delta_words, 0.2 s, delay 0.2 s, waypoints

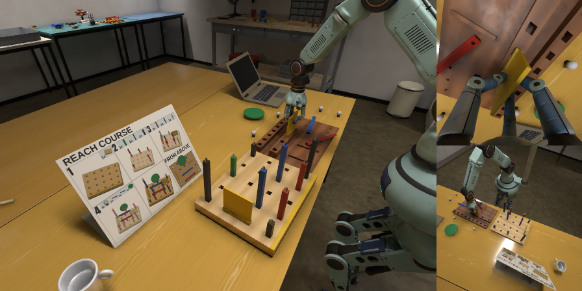R 338 552 971, 0 100 0, -80 0 59, 2, tips 0 -12 146, 5 5 146, -6 5 145. Base. Camera 1373, -1 58 81, 100 1 0

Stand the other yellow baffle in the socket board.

R left 10 up 40 near 10 tipaway 1 ccw 1 open 16t500523485i478484481m523486482 B500500500
